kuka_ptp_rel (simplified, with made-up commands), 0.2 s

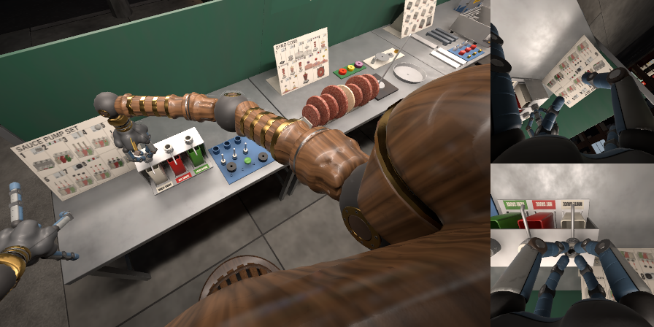R joints 1 64 -78 59 62 -86 8, 755 110 1003, 0 0 -100, 68 73 0, 22, tips 0 -22 178, 20 0 178, 0 20 178, -22 -1 179. L joints 100 77 -125 133 9 -46 -23, 570 440 1082, 75 2 -66, -3 100 0, 57, tips 0 39 179, 146 0 158, 0 -38 179, -145 0 158. Torso joints 544. Base. Camera 96 -28 1773, 45 -25 -86, -48 -88 0

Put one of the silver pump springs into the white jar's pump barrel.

R: PTP_REL {A1 0.03, A2 -0.01, A3 -0.01, A4 0.09, A5 -0.02, A6 -0.03, A7 0.06}
R: GRIP(34.4)
R: SET_index({index_x 2.7, index_y 0.2, index_z 0.3})
R: SET_middle({middle_x 0.0, middle_y 3.2, middle_z 0.3})
L: GRIP(57.7)
